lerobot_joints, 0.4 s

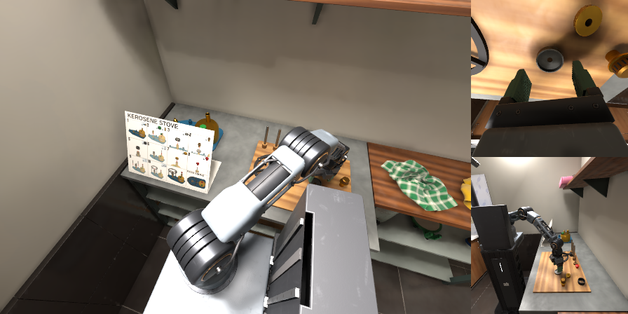R joints 126 69 63 0 48 -53, -277 -468 70, 0 0 -100, -95 -30 0, 73. Torso joints 594. Base. Head -75 52. Camera -41 94 835, 16 -59 -79, -97 -26 0
{"j1.pos": 125.7, "j2.pos": 68.9, "j3.pos": 63.5, "j4.pos": 0.0, "j5.pos": 48.0, "j6.pos": -53.2, "grip.pos": 78, "t1.pos": 594.1, "forward.pos": 0.0, "left.pos": 0.0, "turn_left.pos": 0.0, "pan.pos": -74.9, "tilt.pos": 52.1}

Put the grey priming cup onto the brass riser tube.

{"j1.pos": 125.7, "j2.pos": 72.0, "j3.pos": 61.7, "j4.pos": 0.4, "j5.pos": 46.3, "j6.pos": -68.0, "grip.pos": 78, "t1.pos": 594.2, "forward.pos": 0.2, "left.pos": 0.0, "turn_left.pos": 0.0, "pan.pos": -74.8, "tilt.pos": 52.1}
